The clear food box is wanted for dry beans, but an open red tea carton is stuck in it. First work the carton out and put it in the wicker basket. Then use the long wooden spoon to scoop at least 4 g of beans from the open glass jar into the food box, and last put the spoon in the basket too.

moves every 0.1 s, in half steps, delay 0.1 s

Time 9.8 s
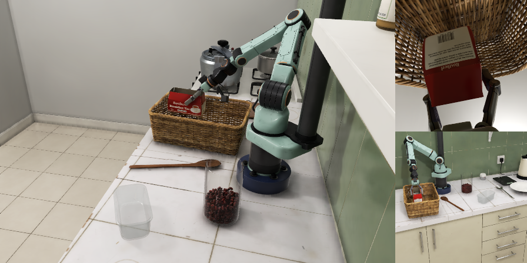C527 R501626553433571520471500404064e585546531

R493596500
R494574499
R498550499
R498530499
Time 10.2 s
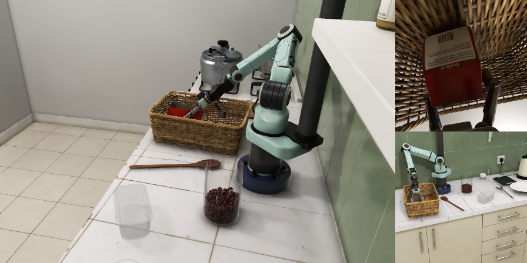C527 R500640553433571520471500404064e583558537

R500516500
R500508500502500501514
hold
hold
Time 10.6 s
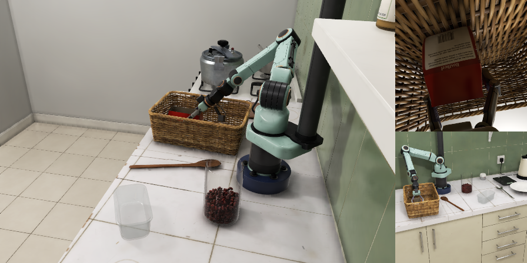C527 R500641553433571521471500404064e583560538

R500502500
hold
R500500500500500500500
hold
R500500500
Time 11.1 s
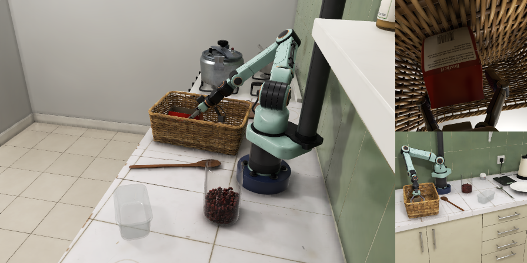C527 R500642553433571521471500404078e583560538

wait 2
R503484499
R506466497
R512436495
R516410493
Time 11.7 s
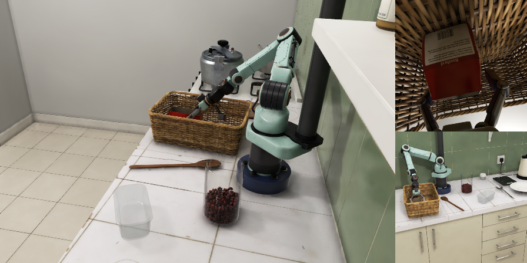C527 R500638552433571521471500404078e584556536

R518394489501494498500
R518394485500486496462e513402431
R511408474500468493500e504416438
R503426463500450488500
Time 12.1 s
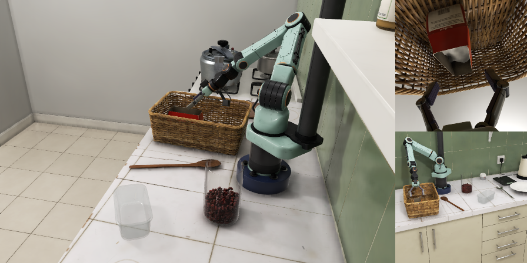C527 R503621550433572517477501403075e587542527

R493448449503428483500
R485464438505410480500
R480478431506398478500
R478486427507390476500
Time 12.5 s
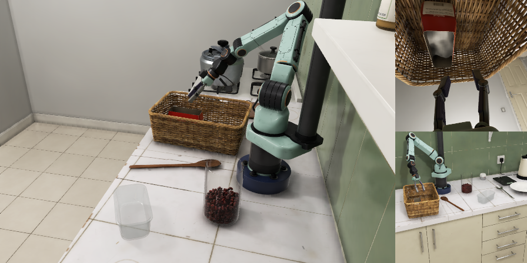C527 R501614542439579490520503402040e582536523

R479492425510388478500
R479494425512386479500
R481494426516388481500e395478494
R478494427519388483500e388474481
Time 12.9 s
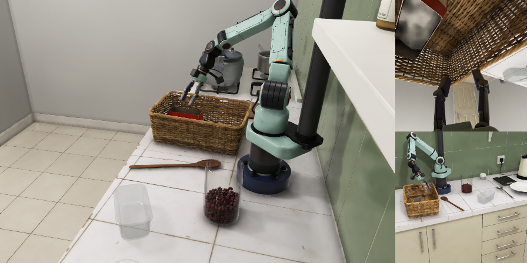C527 R498613530463586465573503431040e569533525

R477496429521388487500e387472471
R477498429522386490500e390474462
R476502430524386495500e398478457
R474504429524386498500e408484455
